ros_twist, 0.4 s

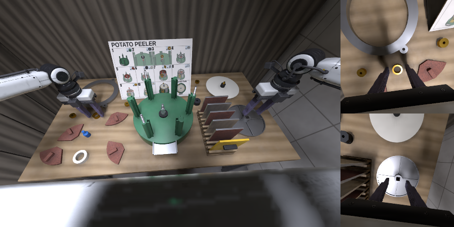R 434 -416 79, 0 0 -100, 2 -100 0, 58. L 500 383 17, 0 0 -100, 2 -100 0, 58. Base. Head -3 56. Camera 141 -4 529, 56 -3 -83, -5 -100 0

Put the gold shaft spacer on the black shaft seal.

right_twist: {linear: {x: 0.000, y: 0.000, z: 0.000}, angular: {x: 0.00, y: 0.00, z: 0.00}}
right_gripper: {position: 0.058}
left_twist: {linear: {x: 0.000, y: 0.000, z: -0.006}, angular: {x: 0.00, y: 0.00, z: 0.00}}
left_gripper: {position: 0.018}
cmd_vel: {linear: {x: 0.000, y: 0.000}, angular: {z: 0.000}}
head: {pan: 0.00, tilt: 0.00}
